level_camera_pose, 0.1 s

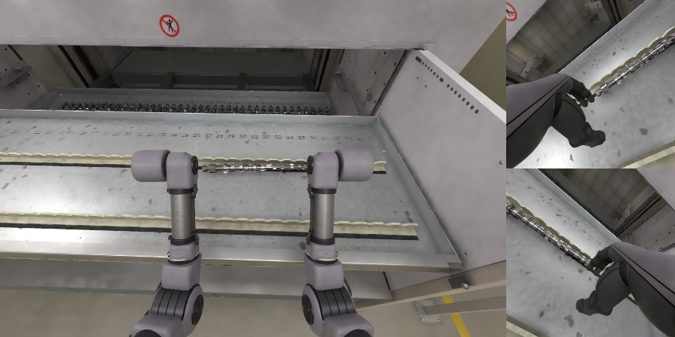R 208 543 392, 0 100 0, 0 0 100, 57, tips 15 11 124, 24 83 125, 5 83 125, -14 84 121, -36 84 109. L -211 542 392, 0 100 0, 0 0 -100, 58, tips 15 -10 124, 24 -83 125, 5 -83 125, -14 -83 121, -36 -83 109. Base. Head 0 51. Camera 699, 0 78 63, 100 0 0
R552636348500600500500500600057t500500500i500500500m500500500r500500500l500500500 L447636348500600500500500400058t500500500i500500500m500500500r500500500l500500500 B500500500 E500500

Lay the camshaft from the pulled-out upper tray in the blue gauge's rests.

R552635349500600500500500600058i500499500 L447635349500600500500500400058r499500500 B503499500 E499501
